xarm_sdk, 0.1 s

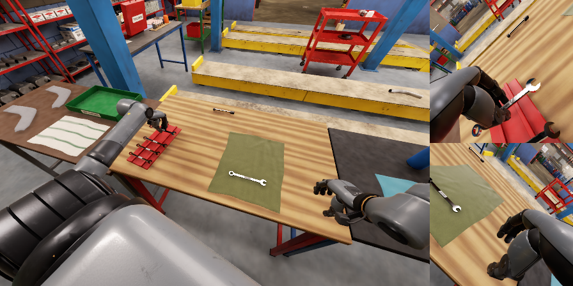R 456 -161 144, 0 0 -100, 91 42 0, 50, tips 17 13 124, 27 80 125, 6 80 124, -16 80 121. L 477 582 74, 0 0 -100, -100 -9 0, 7, tips 17 -33 124, 24 -57 125, 6 -55 125, -13 -42 57. Base. Camera 117 41 651, 55 34 -76, 52 -85 0
right.set_servo_cartesian([455.5, -161.0, 143.9, -180.0, 0.2, 114.9])
right.set_gripper_position(444)
right.move_thumb(16.9, 13.3, 123.8)
right.move_index(26.5, 79.7, 124.8)
right.move_middle(5.6, 80.3, 124.4)
right.move_ring(-15.6, 80.5, 121.2)
left.set_servo_cartesian([476.9, 582.2, 74.2, 179.9, 0.0, -85.1])
left.set_gripper_position(58)
left.move_thumb(17.0, -33.2, 123.6)
left.move_index(24.4, -57.0, 124.6)
left.move_middle(5.6, -55.5, 124.5)
left.move_ring(-13.5, -42.0, 56.8)
base.move(0.0, 0.0, 0.0)

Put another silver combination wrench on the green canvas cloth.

right.set_servo_cartesian([455.3, -161.4, 144.0, -180.0, 0.2, 114.9])
right.set_gripper_position(443)
right.move_thumb(16.2, 13.2, 123.8)
right.move_index(26.5, 79.9, 124.8)
right.move_middle(5.6, 80.4, 124.2)
right.move_ring(-15.8, 80.2, 121.2)
left.set_servo_cartesian([477.1, 543.7, 83.1, 179.9, 0.0, -84.6])
left.set_gripper_position(0)
left.move_thumb(18.0, -45.4, 119.9)
left.move_index(23.4, -51.1, 122.5)
left.move_middle(5.6, -49.5, 121.7)
left.move_ring(-13.4, -42.6, 56.1)
